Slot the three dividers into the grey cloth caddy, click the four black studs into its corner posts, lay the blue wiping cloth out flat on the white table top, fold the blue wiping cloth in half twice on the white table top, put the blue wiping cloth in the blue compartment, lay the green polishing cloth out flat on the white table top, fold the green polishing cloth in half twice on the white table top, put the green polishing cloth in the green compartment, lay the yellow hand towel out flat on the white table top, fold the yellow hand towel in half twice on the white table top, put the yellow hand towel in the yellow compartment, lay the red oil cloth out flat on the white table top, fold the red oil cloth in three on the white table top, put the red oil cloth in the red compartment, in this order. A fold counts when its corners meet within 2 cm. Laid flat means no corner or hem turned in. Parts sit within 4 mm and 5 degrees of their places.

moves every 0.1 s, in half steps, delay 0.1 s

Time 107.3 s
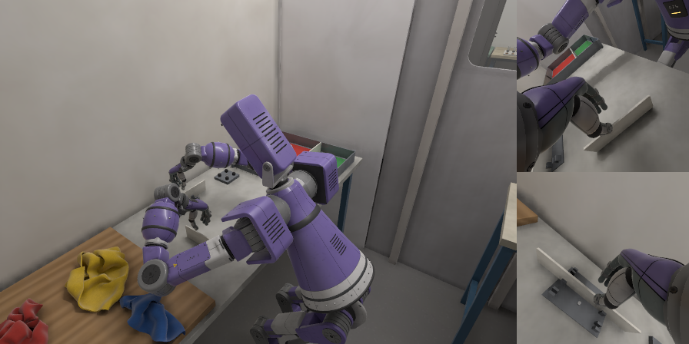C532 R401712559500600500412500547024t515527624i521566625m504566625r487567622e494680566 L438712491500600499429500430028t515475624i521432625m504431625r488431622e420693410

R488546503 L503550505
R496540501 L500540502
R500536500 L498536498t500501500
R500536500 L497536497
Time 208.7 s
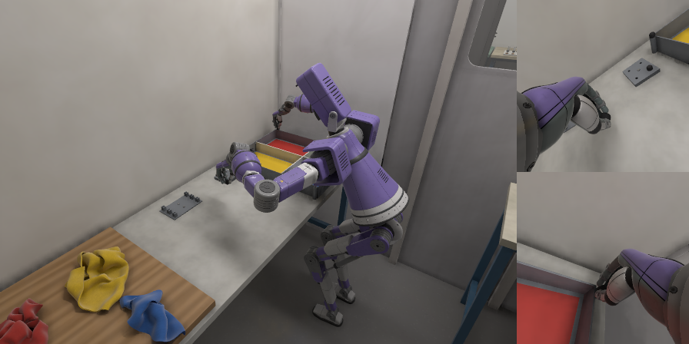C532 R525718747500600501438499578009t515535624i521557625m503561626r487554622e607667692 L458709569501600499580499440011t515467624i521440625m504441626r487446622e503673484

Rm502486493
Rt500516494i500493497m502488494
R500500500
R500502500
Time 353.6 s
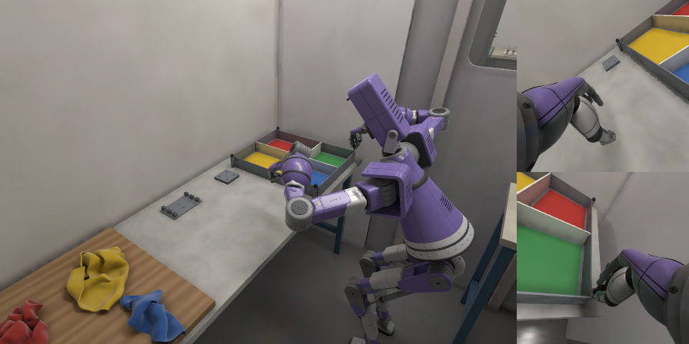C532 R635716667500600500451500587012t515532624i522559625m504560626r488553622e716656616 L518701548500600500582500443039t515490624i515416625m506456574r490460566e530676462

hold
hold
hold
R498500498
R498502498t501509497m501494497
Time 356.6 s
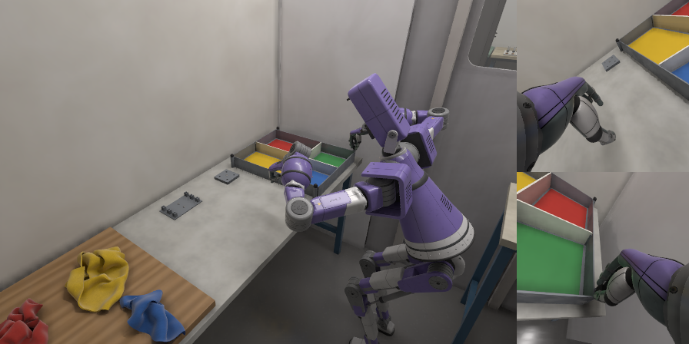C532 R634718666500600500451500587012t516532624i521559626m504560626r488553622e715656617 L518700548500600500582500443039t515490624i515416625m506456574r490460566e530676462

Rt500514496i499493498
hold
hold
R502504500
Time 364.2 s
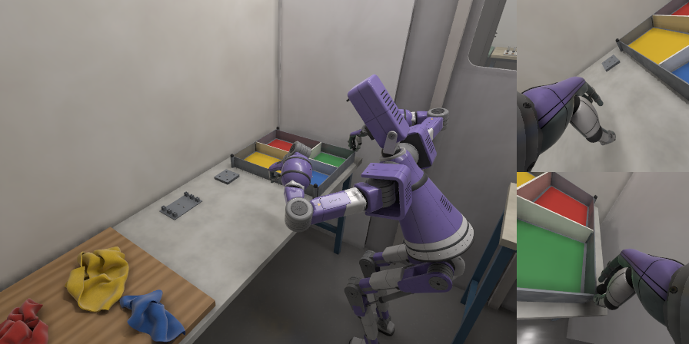C532 R634720666500600500451500587027t515526624i521568626m504568626r488568622e715657617 L518700548500600500582500443039t515490624i515416625m506456574r490460566e530677462

hold
Rt500504501i500495500m500494500r500495500
hold
Ri500494500m500494500r500495500
Rt500505500i500494500m500494500r500495500
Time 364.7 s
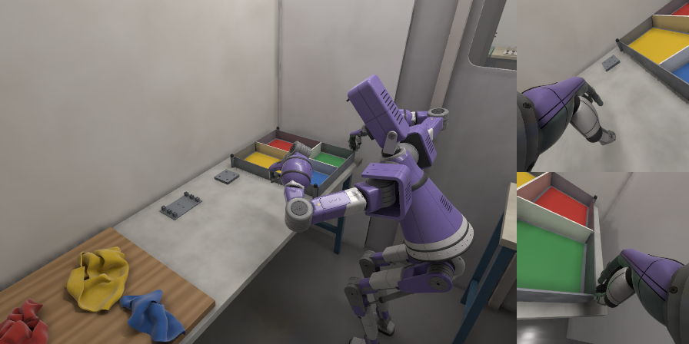C532 R634720666500600500451500587019t515529625i521564626m504563626r488564622e715657617 L518700548500600500582500443039t515490624i515416625m506456574r490460566e530677462

Rt500506500i500494500m500494500r500495500
Rt500504499i500499499m500499499r500495500
Rt501511496i500494497m500496497r500494500
Rt502521492i499488495m500494496
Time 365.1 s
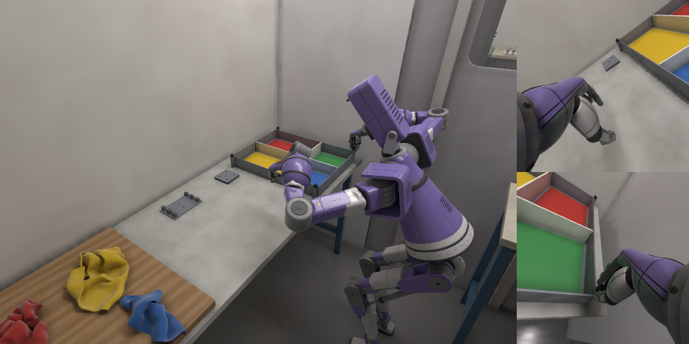C532 R634720666500600500451500587014t515532625i521561626m504561626r488558622e715657617 L518701548500600500582500443039t515490624i515416625m506456574r490460566e530677462

Rt503528488i499483494m501490496
hold
Rt502525489
R500502500t502525490
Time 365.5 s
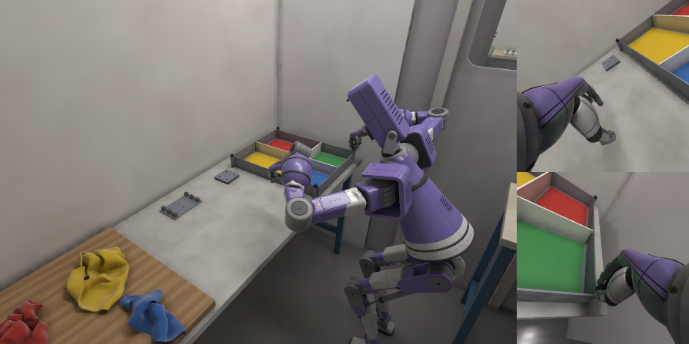C532 R634720666500600500451500587011t516535624i521561626m504561626r488554622e715657617 L518701548500600500582500443039t515490624i515416625m506456574r490460566e530677462

R500506500i499482493
R500508500
R500510500
R500512498
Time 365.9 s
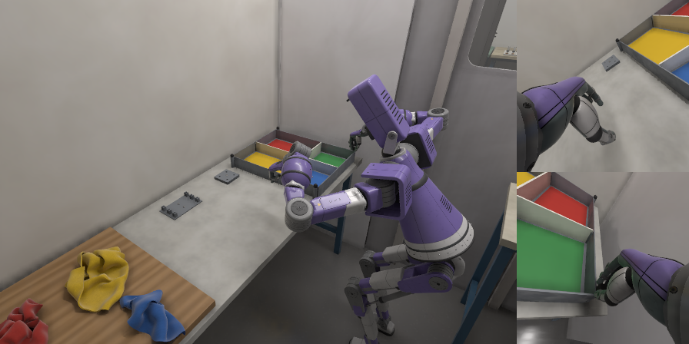C532 R634720666500600500451500587011t516534624i522560625m504560626r488554622e715657617 L518700547500600500582500443039t515490624i515416625m506456574r490460566e530677462

R500516498
R500520498
R500524498
R500524498t503526489i498484494m500491496
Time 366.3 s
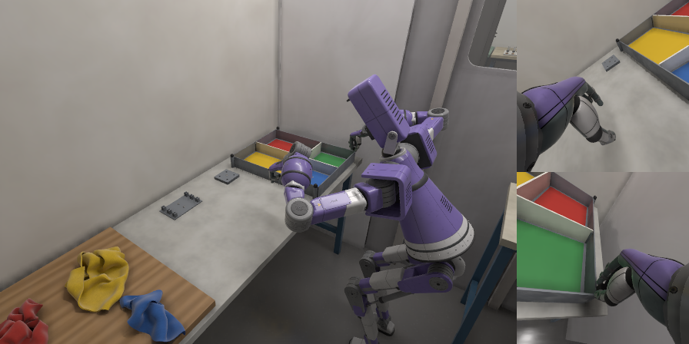C532 R634721666500600501451499587011t516534624i522560625m504560625r488554622e715657617 L518700547500600500582500443039t515490624i515416625m506456574r490460566e530677462

R500524498
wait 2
R500522500
R500520500
R500516500
R500510500
R500508500
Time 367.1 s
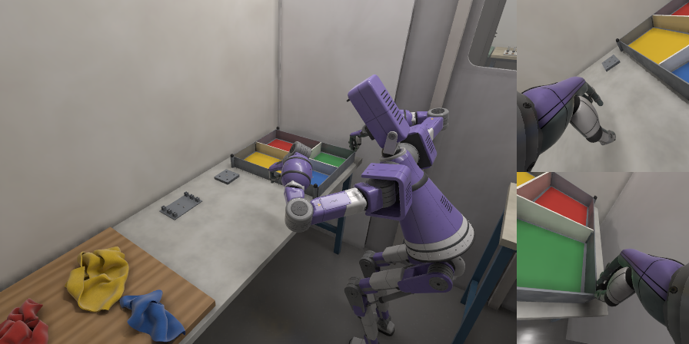C532 R634721666500600501451499587011t515534624i521560625m504560625r488554622e715657617 L518700547500600500582500443039t515490624i515416625m506456574r490460566e530677462

R498506500
R498504500
R498502500
hold
R498502500
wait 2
R498500500
hold
R498498500
R498496500
hold
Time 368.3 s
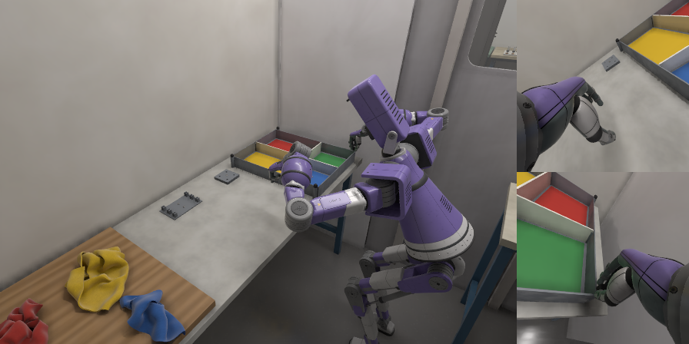C532 R634720666500600500451500587011t515534624i521560625m504560625r488554622e715657617 L518700548500600500582500443039t515490624i515416625m506456574r490460566e530677462

R498494500
hold
hold
R500494498
hold
hold
R500498498
R500500498
hold
R500500498
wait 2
Rt501513496i499492497m500495498
Rt500499500i500499500m500499500
Ri500501500m500501500r500501500
Rt500499500i500501500m500502500r500502500
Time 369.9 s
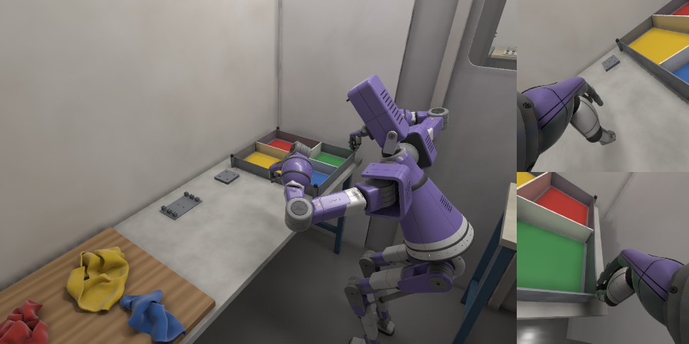C532 R634720666500600500451500587012t515534624i521561626m503561626r488554622e715656617 L518701548500600500582500443039t515490624i515416625m506456574r490460566e530677462

Rt500499500i500502500m500502500r500503500
Rt500498500i500502500m500502500r500504500
Rt500492500i500508499m501508499r500509500
Ri500506499m501508499r500509500
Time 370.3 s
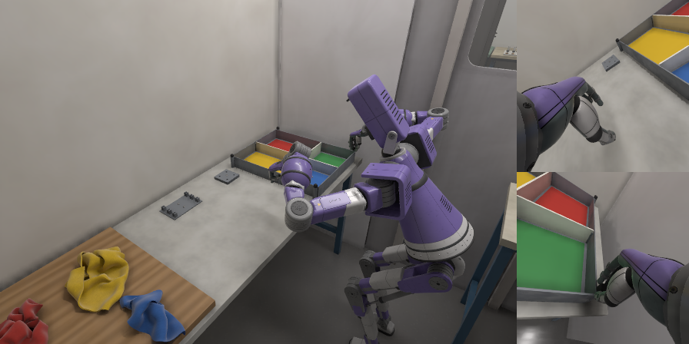C532 R634720666500600500451500587017t515532624i521563626m503564626r488557622e715656617 L518701548500600500582500443039t515490624i515416625m506456574r490460566e530677462

Rm501504499r500510500
hold
Rm500499500
hold
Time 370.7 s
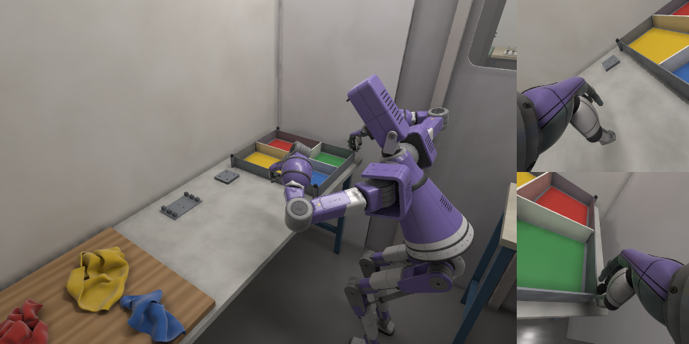C532 R634720666500600500451500587030t515525624i522569625m504570625r488568622e715656617 L518701548500600500582500443039t515490624i515416625m506456574r490460566e530677462

hold
R500494500
R500484500
R498476498
R493470497
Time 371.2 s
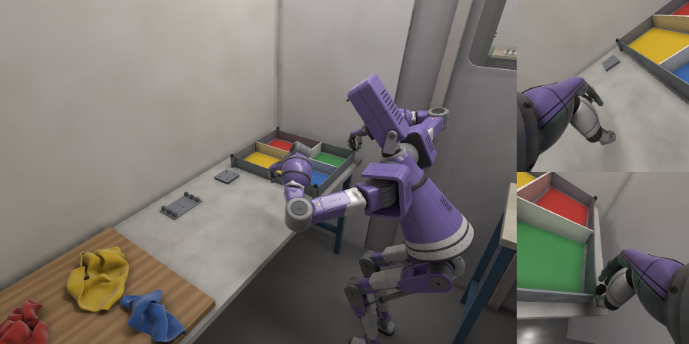C532 R634719666500600500451500587030t515524624i522569625m504570625r488570622e715656617 L518701548500600500582500443039t515490624i515416625m506456574r490460566e530677462

R475466497500492500500
R456466497500486500500
R457474499500488500500
R465482500500490500500
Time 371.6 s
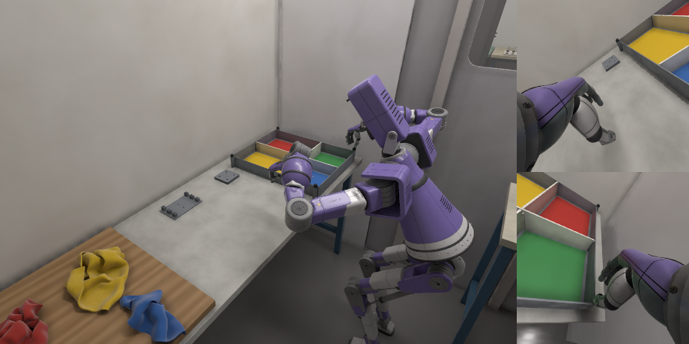C532 R629712665500600500446500584030t515524624i522569625m504570625r488570622e713658619 L518700547500600500582500443039t515490624i515416625m506456574r490460566e530677462

R481490498
R494498499
hold
hold
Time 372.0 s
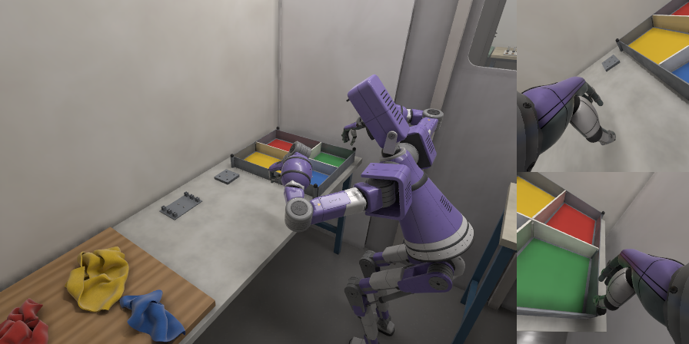C532 R624709665500600500443500582030t515524624i522569625m504570625r488570622e710660622 L518700548500600500582500443039t515490624i515416625m506456574r490460566e530677462

R482502500500496500500
R461504500500492500500
R436506500500490500500
R420506501500488500500
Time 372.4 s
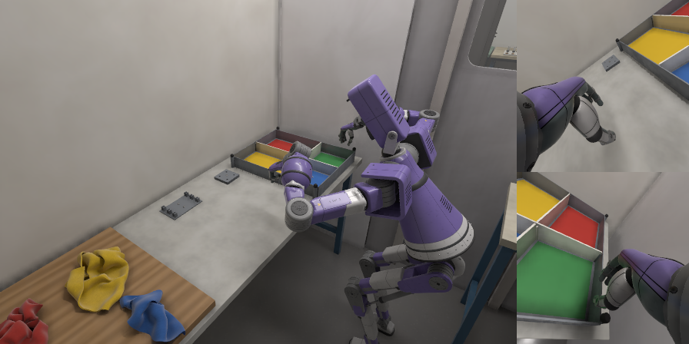C532 R618710665500600500439500580030t515524624i522569625m504570625r488570622e707662624 L518700548500600500582500443039t515490624i515416625m506456574r490460566e530677462

R413506503500486500500
R413506503500486500500e425538539
R414506501502486500500
R413506497502486502500
